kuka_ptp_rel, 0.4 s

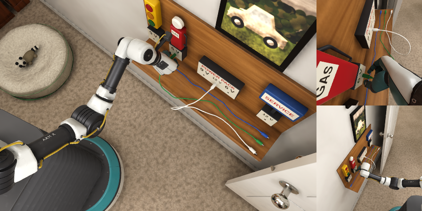R joints 44 10 68 -11 -86 123, 658 -384 112, 68 19 -70, -29 -82 -50, 11, tips 15 30 124, 15 67 125, 7 45 64, -10 42 58, -22 40 53. Torso joints 349. Base. Camera 177 -639 1105, 25 20 -95, 44 -90 -7

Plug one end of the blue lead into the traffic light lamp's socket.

PTP_REL {A1 -6.75, A2 2.65, A3 18.32, A4 5.22, A5 -7.67, A6 -9.40}
GRIP(14.7)
SET_index({index_x 0.2, index_y -2.5, index_z 0.0})
SET_middle({middle_x -1.1, middle_y -1.3, middle_z 6.9})
SET_ring({ring_x 0.0, ring_y -1.0, ring_z 3.7})
SET_little({little_x 0.9, little_y -1.0, little_z 3.1})
